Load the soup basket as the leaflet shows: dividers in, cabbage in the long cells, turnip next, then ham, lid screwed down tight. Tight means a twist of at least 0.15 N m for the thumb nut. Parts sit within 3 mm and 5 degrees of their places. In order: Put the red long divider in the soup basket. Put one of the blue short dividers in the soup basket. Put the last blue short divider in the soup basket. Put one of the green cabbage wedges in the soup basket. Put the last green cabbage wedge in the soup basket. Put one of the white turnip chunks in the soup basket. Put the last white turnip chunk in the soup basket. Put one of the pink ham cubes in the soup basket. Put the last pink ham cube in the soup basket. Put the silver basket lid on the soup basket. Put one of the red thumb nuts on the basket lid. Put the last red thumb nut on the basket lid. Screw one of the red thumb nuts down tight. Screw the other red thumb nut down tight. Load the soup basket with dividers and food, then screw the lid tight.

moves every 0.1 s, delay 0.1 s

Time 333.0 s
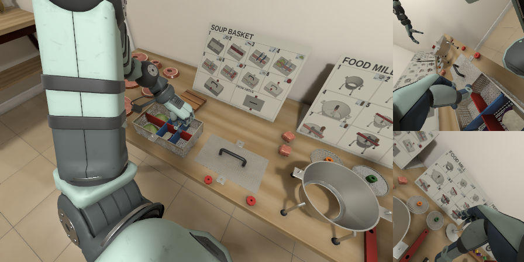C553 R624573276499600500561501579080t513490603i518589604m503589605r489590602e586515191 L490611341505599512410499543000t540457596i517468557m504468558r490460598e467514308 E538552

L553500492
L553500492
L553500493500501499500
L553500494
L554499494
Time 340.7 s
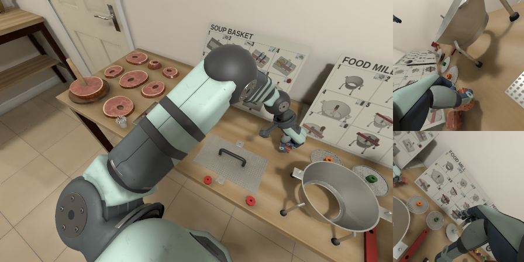C553 R623574276499600500561501579080t513490603i518589604m503589605r489590602e585515190 L579626330506599511412500548000t534463600i517468557m504468558r490459599e510540307 E538552

L480460504
L466471508
L455484511
L449494512
L447500512500501501500
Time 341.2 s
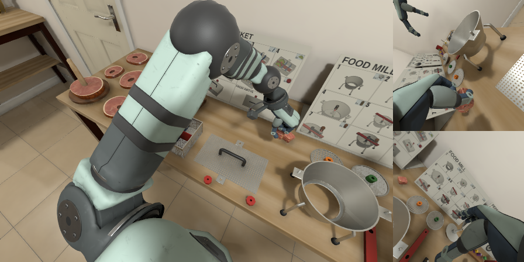C553 R623573276499600500561501579080t513490603i518589604m503589605r489590602e585515190 L564610334507599512412500548000t534463600i517468557m504468558r490459599e500527304 E538552

L447502511
L448502511
L447500511500501500500
L447499512
L447500512
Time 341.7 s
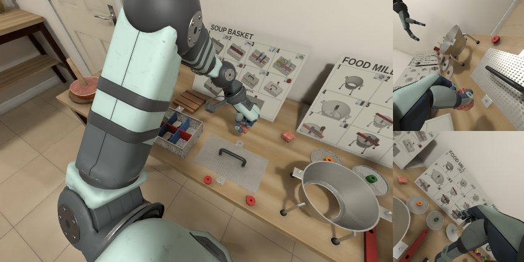C553 R623573276499600500561501579080t513490603i518589604m503589605r489590602e586515190 L536611340506599512413500549000t534464600i517468557m504468558r490459599e488520307 E538552

L447500512
L447499511
L447499512
L447500512
L453500511500501500500
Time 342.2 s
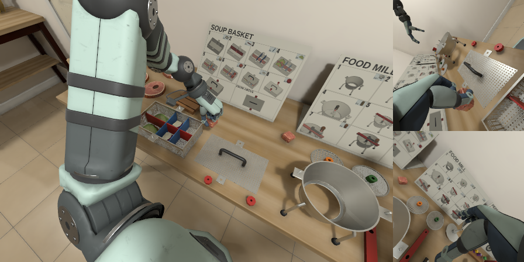C553 R624573276499600500561501579080t513490603i518589604m503589605r489590602e586515190 L508611347507599512413500549000t534464600i517468557m504468558r490459599e474518311 E538552

L461502508
L472508506
L482513504
L491510502
L497503500500500501500
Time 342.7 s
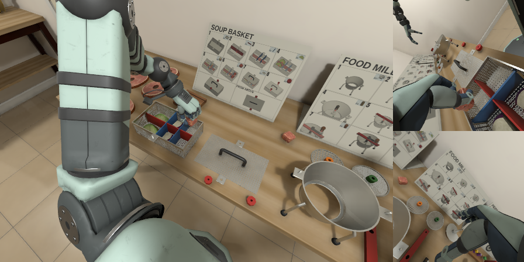C553 R624573276499600500561501579080t513490603i518589604m503589605r489590602e586515190 L492615350507599511413500550000t534464600i517468557m504468558r490459599e465520316 E538552

L499499499
hold
hold
hold
hold
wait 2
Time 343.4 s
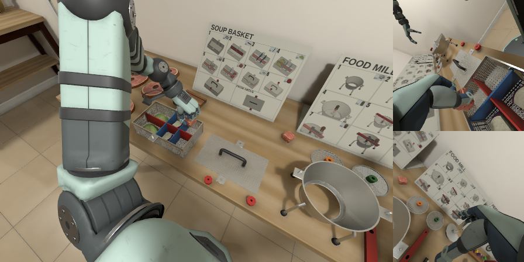C553 R624573276499600500561501579080t513490603i518589604m503589605r489590602e586515190 L492615351506599512413499550000t534464600i517468557m504468558r490459599e465520316 E538552

L501499498
hold
hold
hold
L515499501
L531499504
